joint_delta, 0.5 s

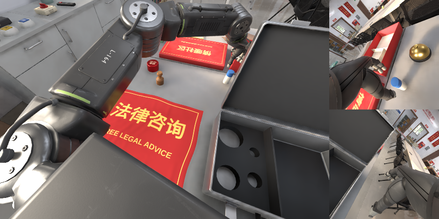R joints 81 110 -49 120 101 -80 14, 346 -451 1031, 0 0 -100, 100 0 0, 81, tips 13 -10 103, 18 89 104, 3 89 105, -11 90 102, -24 88 86. L joints 103 12 -109 57 98 -47 18, 688 16 896, 0 0 -100, -88 47 0, 57, tips 13 -5 105, 20 -74 105, 5 -74 105, -8 -34 56, -18 -32 50. Torso joints 581. Base. Head 30 55. Camera 115 34 1240, 49 29 -82, 50 -87 0

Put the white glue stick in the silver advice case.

R500499501500500499500500 L465486465495487552519501t500500500i500500500m500500500r500500500l501500501 E499500
